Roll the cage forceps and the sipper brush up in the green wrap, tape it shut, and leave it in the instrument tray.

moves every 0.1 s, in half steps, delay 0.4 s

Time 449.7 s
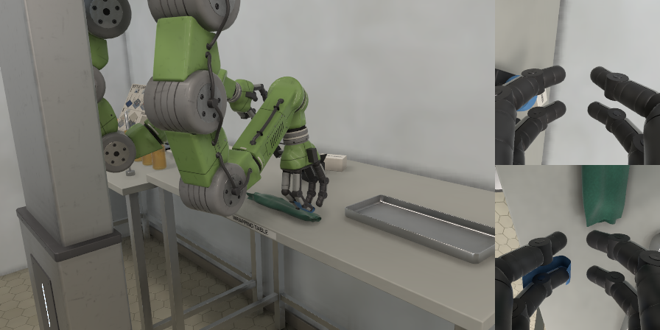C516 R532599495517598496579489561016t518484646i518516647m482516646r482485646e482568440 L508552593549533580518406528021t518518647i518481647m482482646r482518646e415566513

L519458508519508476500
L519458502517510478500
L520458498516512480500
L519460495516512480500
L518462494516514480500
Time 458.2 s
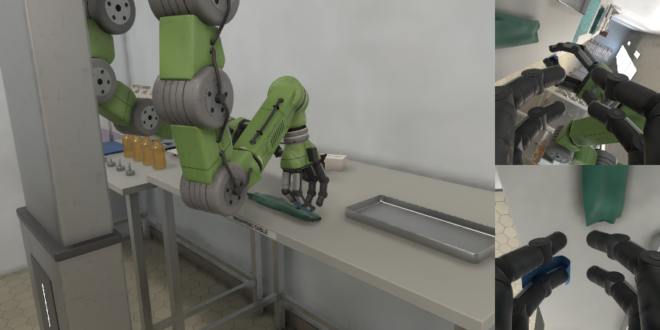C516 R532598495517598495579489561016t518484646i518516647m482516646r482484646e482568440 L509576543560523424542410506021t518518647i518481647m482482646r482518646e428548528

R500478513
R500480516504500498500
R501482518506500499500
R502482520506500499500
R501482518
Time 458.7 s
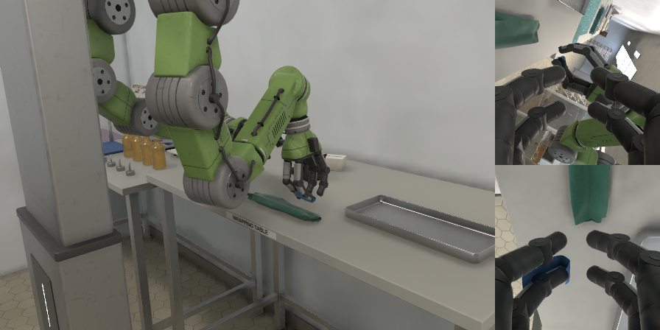C516 R533592499517599499579487560016t518484646i518516647m482516646r482484647e483565442 L509576543560523424542410506021t518518647i518481647m482482646r482518646e428548528

R501482518504500498500
R501482521506498499500r500501499
R499484524506498499500
R498482529506500499500e506486515 Le502502501
R496482530506500499500
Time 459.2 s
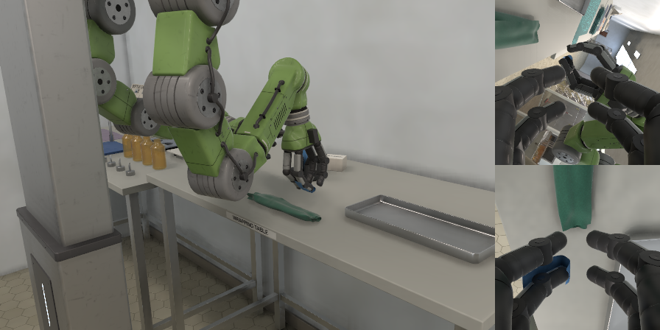C516 R534588503517598502579485560016t518484646i518516647m482516646r482484647e485563445 L509576543560523424542410506021t518518647i518481647m482482646r482518646e428548528

R495482532r500499500
R494486533504500498500
R493484538507500498500
R492486539
R491486541506498499500
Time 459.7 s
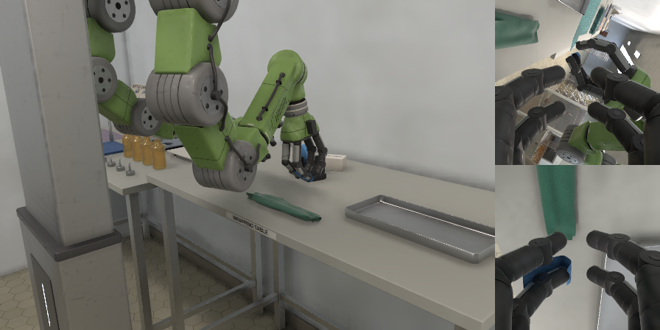C516 R533584511518598507578482560016t518484646i518516647m482516646r482485646e487560449 L509575543560523424542410506021t518518647i518481647m482482646r482518646e428548528

R491486541506498499500
R491486544506498499500
R490486545506500499500
R490486548507500498500r500500501
R490484548507498498500
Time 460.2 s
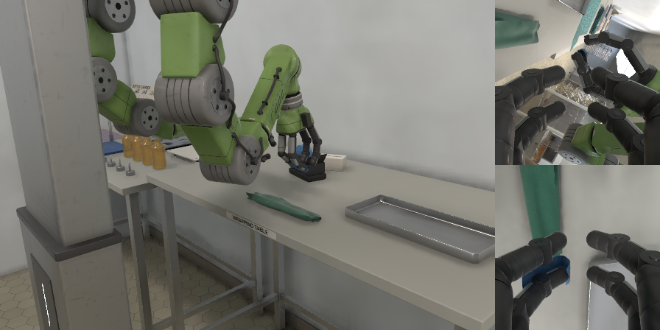C516 R532580523519598511577478559016t518484646i518516647m482516646r482484646e490559457 L509576543560523424542410506021t518518647i518481647m482482646r482518646e428548528

R492488537
R495494516
hold
hold
Rr500500499
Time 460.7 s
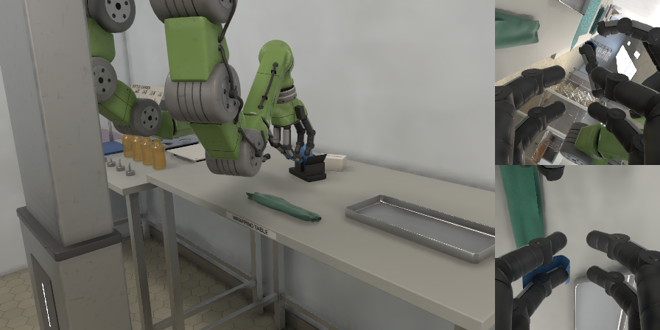C516 R530577534520597515577475559016t518484646i518516647m482516646r482484647e491558464 L509576543560523424542410506021t518518647i518481647m482482646r482518646e428548528

R500498497
hold
R500496497
hold
R500498497
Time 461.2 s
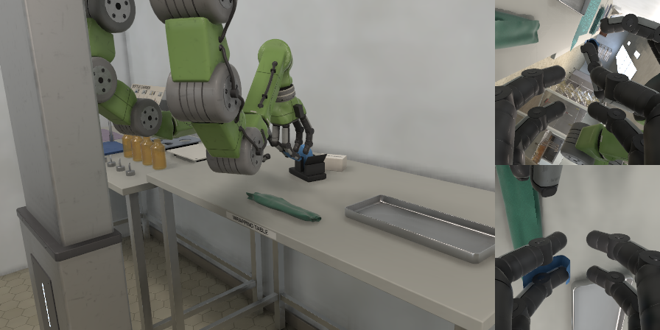C516 R529577535520597515577475559016t518484646i518516647m482516646r482484646e491558465 L509576543560523424542410506021t518518647i518481647m482482646r482518646e428548528

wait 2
Rt500506500i500503499m500505500r500495500
Rt500515493i500507501r500492501
Rt500515493i500508502r500492502
Rt500514492i500508502r500492502
Rt500513491i500507501r500492501
Rt500512491i500506500r500493500
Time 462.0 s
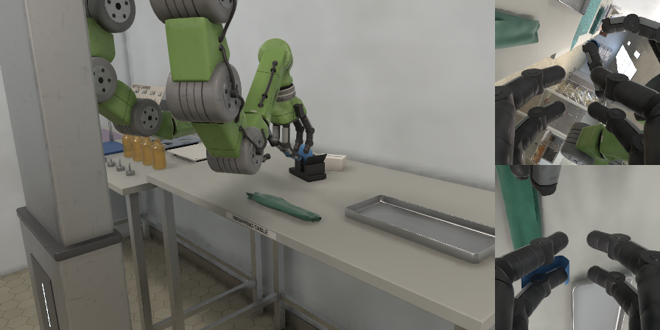C516 R530577535520597515577475559014t518487646i518517646m482518646r482482646e492557466 L509576543560523424542410506021t518518647i518481647m482482646r482518646e428548528

Rt500510492i500506500r500494500
Rt500509494i500506500r500493500
Rt500508495i500506500r500493500
Rt500507492i500506500r500493500
Rt500502497i500506500r500494500
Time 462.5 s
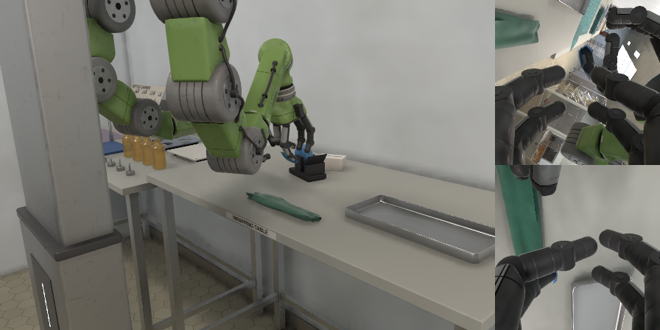C516 R530577535520597515577475559002t518510632i518528648m482521646r482470648e492557466 L509576543560523424542410506021t518518647i518481647m482482646r482518646e428548528

Rt500500499i500506500r500494500
Rt500499499i500506499r500494499
Rt500500499i500505499r500495499
Rt500500498i500505499r500495499
Rt500501498i500506499r500494499
